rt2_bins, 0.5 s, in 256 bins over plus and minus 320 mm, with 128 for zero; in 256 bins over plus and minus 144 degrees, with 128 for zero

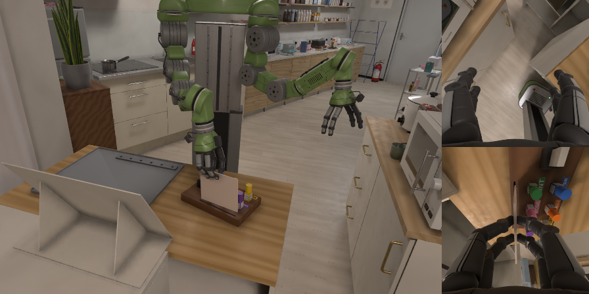R 635 33 158, 12 21 -97, -86 51 0, 0, tips 18 -7 146, 18 8 146, -18 7 146, -18 -7 146. L 391 510 253, 15 15 -98, 46 -89 -6, 126, tips 18 74 147, 18 -74 147, -18 -74 147, -18 74 147. Base. Camera 1490 83 672, -90 -3 -43, -5 100 4

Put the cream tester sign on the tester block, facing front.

0 128 127 128 128 128 128 254 128 128 128 128 128 128 128 128 128 128 128 128 128 128 128 128 128 128 0 128 128 128 128 128 128 128 128 128 128 128 128 128 128 128
